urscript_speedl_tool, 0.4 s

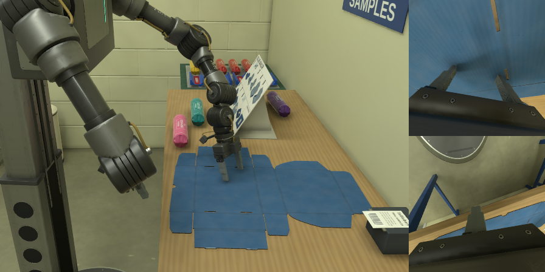R -173 728 1090, 34 92 20, -7 -19 98, 0. L 121 740 1263, 25 95 -18, 58 0 81, 89. Base. Camera 757, 1 43 90, 100 -3 0

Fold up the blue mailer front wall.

speedl(in_tool([0.000, 0.000, 0.000, 0.00, 0.00, 0.00]), a=5) # right
rq_move(255) # right
speedl(in_tool([0.005, -0.087, 0.000, 0.00, 0.00, 0.00]), a=5) # left
rq_move(46) # left
set_base([0.000, 0.000, 0.000])
